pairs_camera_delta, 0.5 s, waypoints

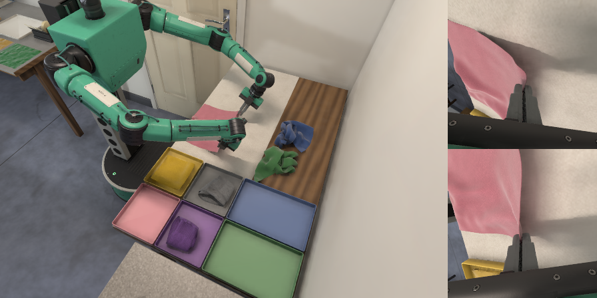R -14 -15 1207, -29 29 91, 83 56 9, 2. L 86 -187 1343, -50 65 58, 80 60 2, 2. Base. Camera 1013, 0 -61 -79

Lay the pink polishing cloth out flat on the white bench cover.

R: position x=+25 y=+19 z=+7 rotation rx=+0.0 ry=-0.4 rz=+0.3 grip=-2 | L: position x=+24 y=+20 z=+6 rotation rx=+0.8 ry=-0.9 rz=-0.1 grip=+2 | base forward=+0 left=+0 turn_left=+0.0
